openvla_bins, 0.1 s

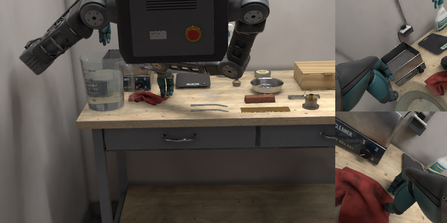R -16 -77 2164, 4 93 36, 22 -36 91, 28, tips 14 25 124, 21 68 125, 4 68 125, -12 69 122. L -267 -304 2055, 4 93 35, -10 36 -93, 28, tips 15 -25 124, 21 -68 125, 4 -68 125, -12 -69 122. Base. Camera 1622, -4 -93 -36

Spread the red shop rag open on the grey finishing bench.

128 128 128 128 128 128 60 128 132 128 128 124 128 128 124 128 128 123 128 128 128 128 128 128 128 76 128 128 128 128 128 128 128 128 128 128 128 128 128 128 128
